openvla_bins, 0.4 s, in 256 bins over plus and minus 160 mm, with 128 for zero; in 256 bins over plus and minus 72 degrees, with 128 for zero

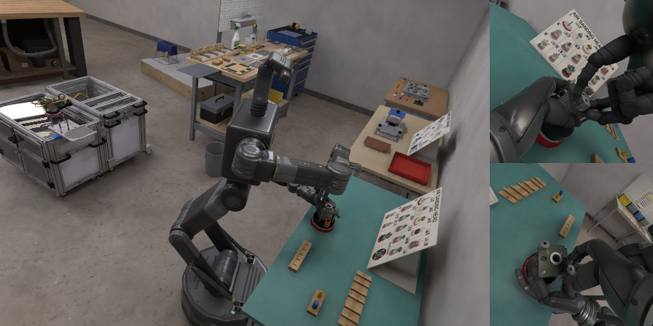R 355 164 1442, -14 82 56, -54 41 -74, 19, tips 20 31 123, 24 62 124, 5 67 125, -10 43 56, -22 41 51. L 373 227 1445, 11 65 -75, -98 -5 -19, 52, tips 9 -15 127, 28 -85 127, 2 -80 132, -13 -118 118, -30 -109 99. Base. Camera 1840, 14 -81 -56

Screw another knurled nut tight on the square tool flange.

128 128 128 130 118 121 76 126 126 128 128 131 129 129 128 128 128 127 134 128 127 133 128 128 128 128 128 128 99 128 128 128 128 128 128 128 128 128 128 128 128 128 128 128 128 128 128
